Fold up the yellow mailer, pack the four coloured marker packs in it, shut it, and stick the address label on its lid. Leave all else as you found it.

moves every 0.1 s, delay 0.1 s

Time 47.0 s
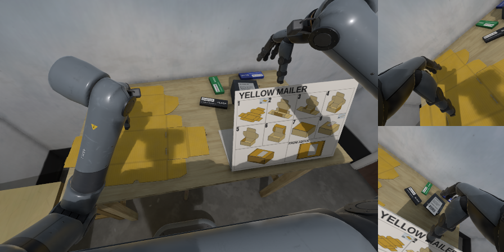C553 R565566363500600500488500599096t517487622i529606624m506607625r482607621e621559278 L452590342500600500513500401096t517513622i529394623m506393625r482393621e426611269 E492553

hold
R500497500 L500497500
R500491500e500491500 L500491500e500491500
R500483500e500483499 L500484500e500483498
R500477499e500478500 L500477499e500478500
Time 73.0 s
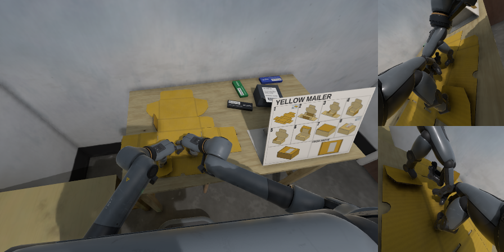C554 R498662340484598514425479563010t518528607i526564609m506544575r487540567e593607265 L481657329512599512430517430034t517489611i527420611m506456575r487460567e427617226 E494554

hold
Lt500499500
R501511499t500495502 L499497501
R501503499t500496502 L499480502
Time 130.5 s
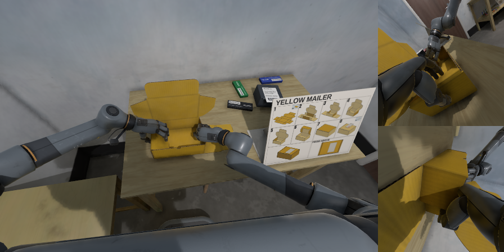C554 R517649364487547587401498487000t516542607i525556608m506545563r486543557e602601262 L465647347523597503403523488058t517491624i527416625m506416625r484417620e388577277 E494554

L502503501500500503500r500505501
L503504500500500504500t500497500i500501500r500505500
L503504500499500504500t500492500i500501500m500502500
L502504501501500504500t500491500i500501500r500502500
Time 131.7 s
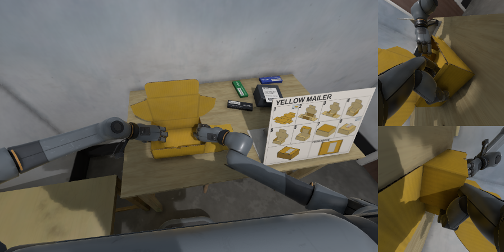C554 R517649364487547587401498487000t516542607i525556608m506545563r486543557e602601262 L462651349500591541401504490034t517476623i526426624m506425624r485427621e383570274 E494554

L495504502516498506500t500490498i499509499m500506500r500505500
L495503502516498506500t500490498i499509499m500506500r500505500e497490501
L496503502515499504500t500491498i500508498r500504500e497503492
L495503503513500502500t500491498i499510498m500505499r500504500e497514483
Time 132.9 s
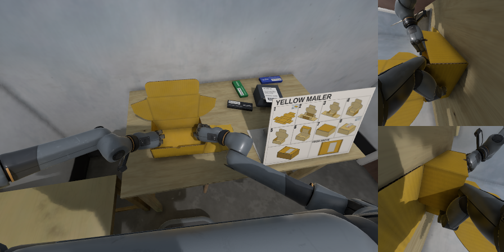C554 R517649364487547587401498487000t516542607i525556608m506545563r486543557e602601262 L460651350492574567401500488015t516465621i525433624m506436623r486438621e381571269 E494554

Lt502482494i499518495m500508498r500502500
Lt502481493i499519494
L497500502t503479492i499520493m500509497r500503500
Lt503478491m500509496r500505498
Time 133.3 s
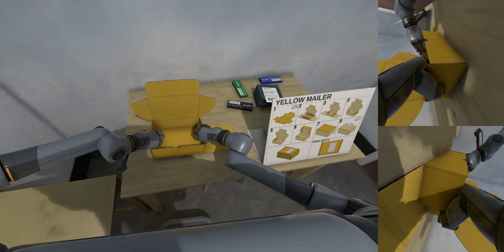C554 R517649364487547587401498487000t516542607i525556608m506545563r486543557e602601262 L459651350492574567401500488013t516465622i525435625m506437624r486439621e381571269 E494554

L497500503
Lt503477490i498521492m500510496r500506498
Lt504476490m500511496r500505498
hold
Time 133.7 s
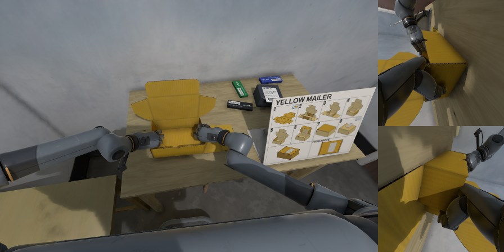C554 R517649364487547587401498487000t516542607i525556608m506545563r486543557e602601262 L459651350492574567401500488012t516464622i525436624m506437624r486439621e381570270 E494554

Lt504474489i498522492
Lt505473488i498523491m500512495r500505498
Lt505472487
hold
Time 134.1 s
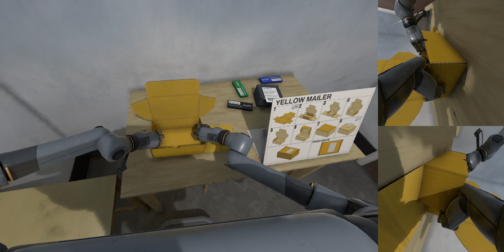C554 R517649364487547587401498487000t516542607i525556608m506545563r486543557e602601262 L459651350492574567401500488011t516464622i525436624m506438624r486440621e381570270 E494554

hold
L499500502
hold
hold
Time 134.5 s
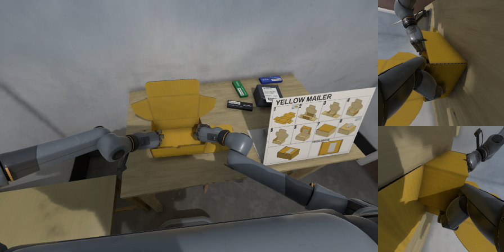C554 R517649364487547587401498487000t516542607i525556608m506545563r486543557e602601262 L459651350492574567401500488010t516464622i525437624m506438624r486440621e381571269 E494554

L498500502
hold
hold
Lm500512494r500506498
L499500502
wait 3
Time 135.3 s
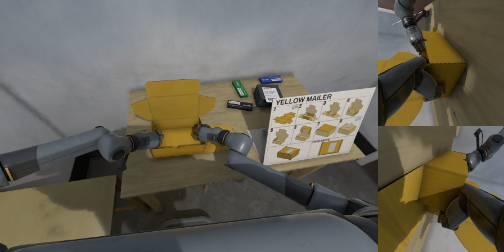C554 R517649364487547587401498487000t516542607i525556608m506545563r486543557e602601262 L459651350492574567401500488010t516464622i525437624m506438624r486440621e381571269 E494554

hold
L498500502
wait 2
L497504502t505477491i499518494m500511495r500505498
L497508502t505481494i499515495m500510496
L497511502t505484495m500509496r500504498
L497515503t505486495i499514495
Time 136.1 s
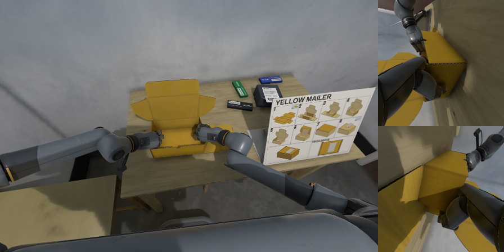C554 R517649365487547587401498487000t516542607i525556608m506545563r486543557e602601263 L459652351493573568401501488009t516464622i525438624m506439623r486441620e381571270 E494554

L496516502t505486495i500511496m500507497r500502499
L496515501t504487496i500507498m500504499
L496515501t503485495m500501501r500500501
L497514501i500505499
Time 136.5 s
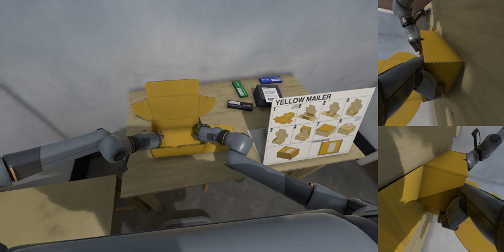C554 R517649365487547587401498487000t516542607i525556608m506545563r486543557e602601263 L459654351493573567401501488006t515464622i525442623m506441622r486441620e381572271 E494554

L497514501t503486495
Lr500502500
hold
Lr500502499
Lt504487496r500502499
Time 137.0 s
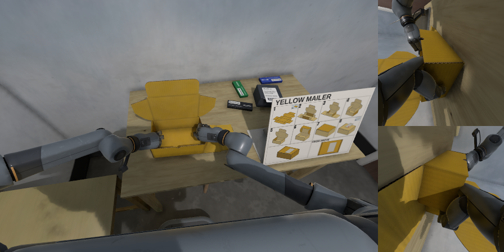C554 R517649365487547587401498487000t516542607i525556608m506545563r486543557e602601263 L459654351492574566401500487006t514464622i525442623m506441623r486441621e382572271 E494554

L497514501
L497515501
L497516501
L497517501i500504498
hold
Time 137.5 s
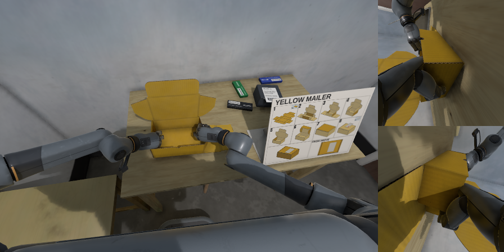C554 R517649365487547587401498487000t516542607i525556608m506545563r486543557e602601263 L459655351492575566401500487006t514464622i524443623m506442623r486442620e382572272 E494554

hold
L497517501t504487496i500503499
L497518501t504488496
L497519501
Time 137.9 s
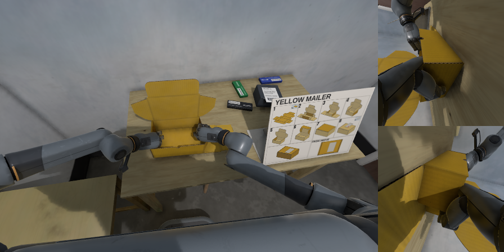C554 R517649365487547587401498487000t516542607i525556608m506545563r486543557e602601263 L459655351492575565401500487005t514464622i524443622m506442623r486442620e382572272 E494554

L497519501i500502500m500500499
Lt504488497
hold
L496518501
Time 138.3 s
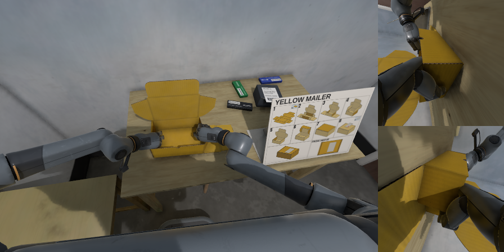C554 R517649365487547587401498487000t516542607i525556608m506545563r486543557e602601263 L459655351492576565401500487006t514465622i524444623m506442622r486442620e382572273 E494554

Lt504488496m500500501
Lt505485494i500504498m500501500
L496518501t506474488i499510495m500504498r500503499
Lt507468485i499513494m500506497
Lt508467484i499514494m500507497r500503499
Lt508467484m500507498
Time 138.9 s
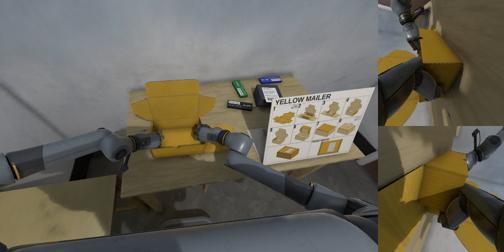C554 R517649365487547587401498487000t516542607i525556608m506545563r486543557e601601263 L459655351491576564401500486004t513464622i524445622m506443622r486442620e382572273 E494554

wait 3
L497519501t507473488i499511496m500504498
L497520501t506477491i499508497m500503499r500502499
L496521501t506479492i499506497m500502499
L496522501t506482494i500505498r500501500
Lt505483494i500504498m500501499
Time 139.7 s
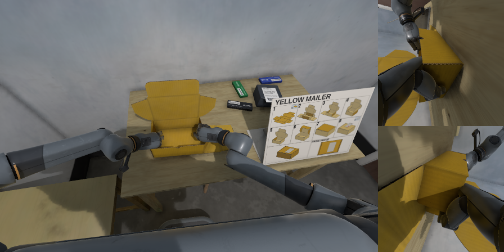C553 R517650365487547587401498487000t516542607i525556608m506545563r486543557e601601263 L459655351492576564401500487005t513465622i524445622m506443623r486442620e382572273 E494554

Lt505484495i500504499m500501500
Lt505485495i500503499
Lm500501500
Lt506482494i500505498m500502499
Lt507471487i499511495m500505498r500503499
Lt508466484i499514494m500506497r500504499e504517492
Lt508465483i499515493m500507497e504521487
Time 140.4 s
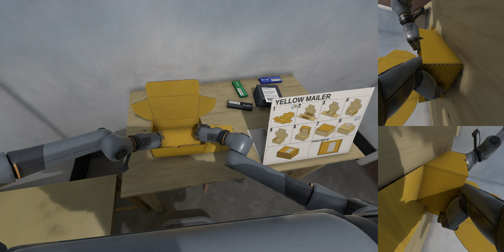C553 R517649365487547587401498487000t516542607i525556608m506545563r486543557e601601263 L459655351492576564401500487004t513465622i524445622m506444623r487443620e382573272 E494554

Li499514494e504522486
L496519502502501501500t506475490i499510496m500505498r500503499e504518490
L497511503496502500500t502493498i500503499m500502499r500501500e502504501
L498503504491504499500t500502500i500500499m500500499r500500499
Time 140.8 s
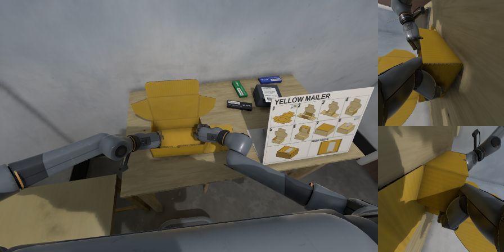C553 R517649365487547587401498487000t516542607i525556608m506545563r486543557e601602264 L458655352491578562401500486004t513464622i524445623m506443623r486442621e382577269 E494554

L499495505487504498500i500500499m500499499r500499500
L500490505485502497500t500503500i500500499m500499500r500498500
R500507499 L500490503485500496500t500503500i500499500m500498500r500498500
L501495501484499496500t501507501i501494501m500493501r499492500
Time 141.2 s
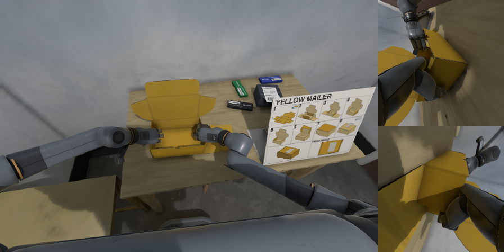C554 R517649364487547587401498487000t516542607i525556607m506545563r486543557e602601262 L459653351495589545401500490009t513467622i525442623m506441622r486441621e383574272 E494554

R501507499 L501498501484498497500t502508501i501489501m500490501r499490500
L501498501484498497500t503507501i501488501m500492501
L501498500484498497500i501490501m500496501
L500499500484497497500m500499501
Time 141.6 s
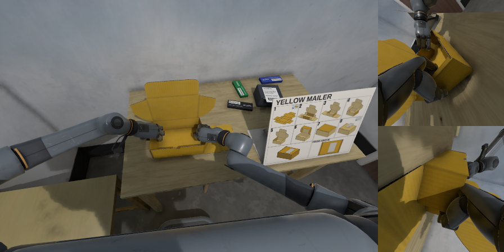C554 R517649364487547587401498487000t516542607i525556607m506545563r486543557e602601262 L460651350499597523401502487029t515475623i526429624m506431624r485431621e386574277 E494554

L500500500484497496500t501501500i500501500
L501500500485498497500i500504500m500500501
L501500501491499498500
L500501501i500502500
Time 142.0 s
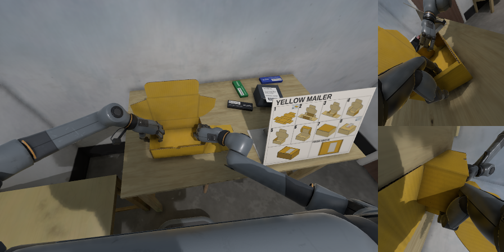C554 R517649364487547587401498487000t516542607i525556607m506545563r486543557e602601262 L460650349503600501402503483031t516476623i526429625m506430625r485430621e389575281 E494554

Lm500501499
hold
hold
Lr500500501
L499502501
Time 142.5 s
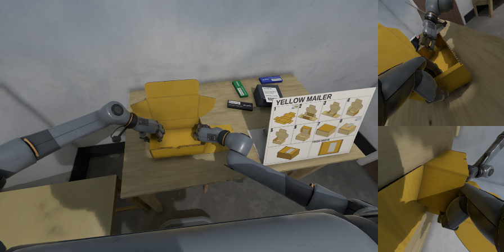C554 R517649364487547587401498487000t516542607i525556607m506545563r486543557e602601262 L460651349503600500402503483030t517476623i526430625m506430625r485430621e389575281 E494554

hold
L500502501r500501500
hold
Lm500502499r500501499
Lm500502500
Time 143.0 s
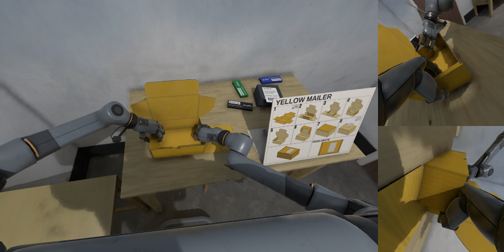C554 R517649364487547587401498487000t516542607i525556607m506545563r486543557e602601262 L460651349503600501402503483030t517476623i526430625m506430624r485430621e389575281 E494554

L500501501504500501500
L500501502510501503500m500501500r500501500
L500501503514502504500
L500502503516503504500
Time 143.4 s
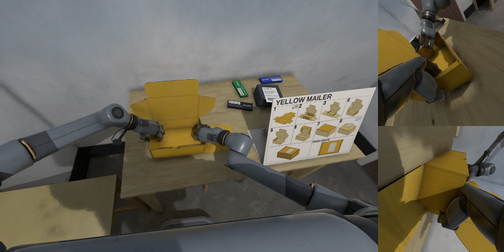C554 R517649364487547587401498487000t516542607i525556607m506545563r486543557e602601262 L460651350500599513401502485030t517476623i526430625m506431625r485431621e387574278 E494554

L501501502516502503500r500499500
L500501502516502503500
L500501503516502504500
L500502503516502504500i500501500m500499500
